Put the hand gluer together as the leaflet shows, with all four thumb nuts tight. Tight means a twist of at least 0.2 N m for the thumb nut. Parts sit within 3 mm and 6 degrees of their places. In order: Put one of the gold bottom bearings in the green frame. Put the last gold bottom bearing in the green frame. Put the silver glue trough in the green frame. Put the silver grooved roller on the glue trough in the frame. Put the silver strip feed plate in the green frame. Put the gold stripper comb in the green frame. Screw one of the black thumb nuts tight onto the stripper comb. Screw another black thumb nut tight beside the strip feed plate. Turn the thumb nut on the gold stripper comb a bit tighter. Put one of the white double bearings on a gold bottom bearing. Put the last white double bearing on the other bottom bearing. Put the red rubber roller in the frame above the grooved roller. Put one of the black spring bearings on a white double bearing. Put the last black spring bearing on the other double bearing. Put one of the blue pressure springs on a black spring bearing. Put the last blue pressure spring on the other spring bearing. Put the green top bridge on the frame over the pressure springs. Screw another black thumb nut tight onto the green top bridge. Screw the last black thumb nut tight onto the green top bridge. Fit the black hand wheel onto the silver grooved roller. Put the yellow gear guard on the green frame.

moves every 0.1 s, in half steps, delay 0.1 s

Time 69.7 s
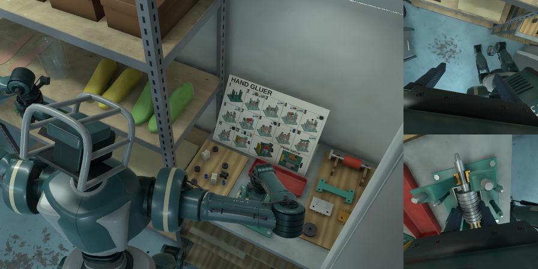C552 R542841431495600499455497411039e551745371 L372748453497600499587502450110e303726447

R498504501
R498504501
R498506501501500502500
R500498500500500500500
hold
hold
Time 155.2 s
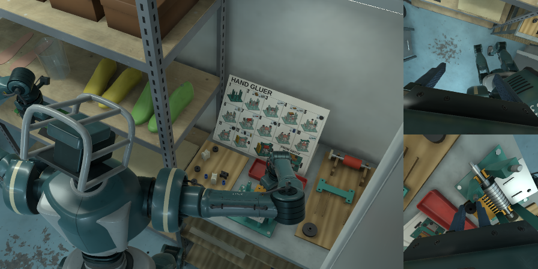C552 R555834441496600503418498442025e551739378 L372748453497600499587502450110e303726447

R500500500500546500500
R500500500500570500500
R500500500500578500500
R500500500500580500500
R500500500500580500500
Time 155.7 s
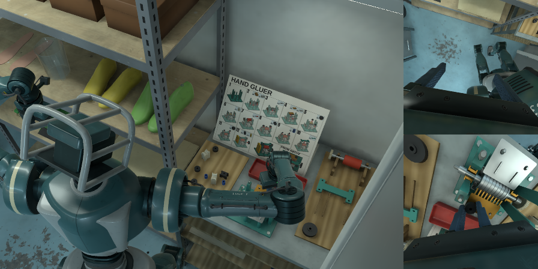C552 R555834443498600504400498491025e551739378 L372748453497600499587502450110e303726447

R500500500500578500500
R500500500500578500500
R500500500503580500500
R500500500502580499500
R500500500500580500500
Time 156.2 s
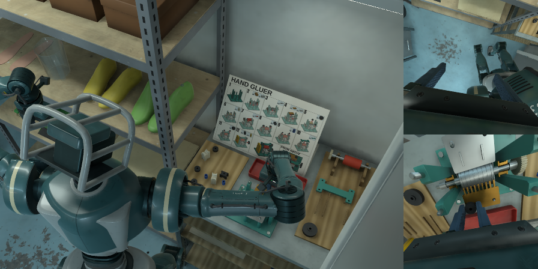C552 R557834445501600506421498561025e551739378 L372748453497600499587502450110e303726447

R500500500500580500500
R500500500500578500500
R500500500501578502500
R500500500501580502500
R500500500500580500500
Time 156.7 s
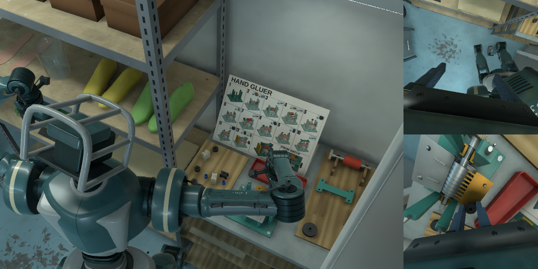C552 R560834445505600504483497599025e551739379 L372748453497600499587502450110e303726447

R500500500500580500500
R500500500500580500500
R500500500500578500500
R500500500500578500500
R500500500502580499500
